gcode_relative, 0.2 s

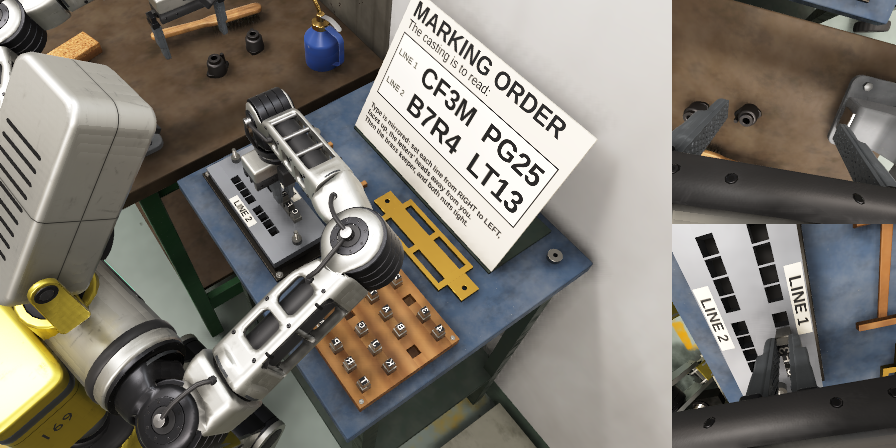R 424 3 56, 0 0 -100, 97 -24 0, 12. L 518 323 164, 0 0 -100, -97 23 0, 110. Base. Camera 52 -487 912, 38 37 -85, 67 -74 -2

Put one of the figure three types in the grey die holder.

T1 G91 G1 X0.1 Y0.5 Z-5.1 A0.0 B0.0 C0.0 S0.0
